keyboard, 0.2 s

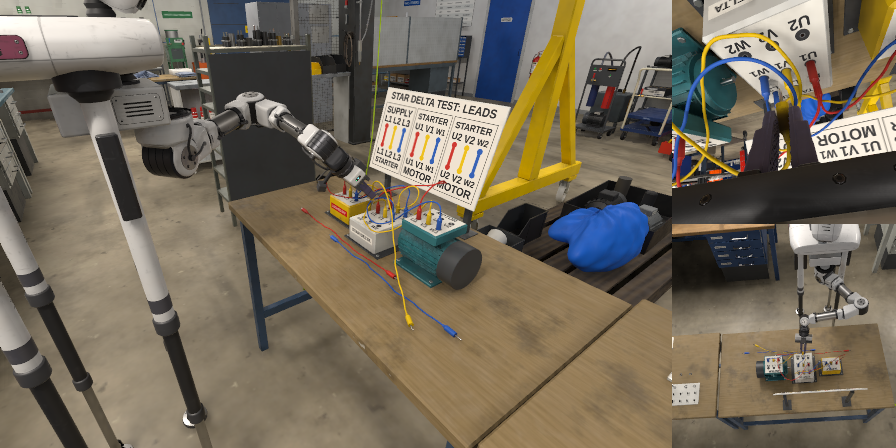R 98 431 1003, 61 74 29, -43 0 90, 11. Base. Camera 610, 0 47 88, 100 1 0

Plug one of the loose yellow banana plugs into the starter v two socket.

> a1 f6 x11
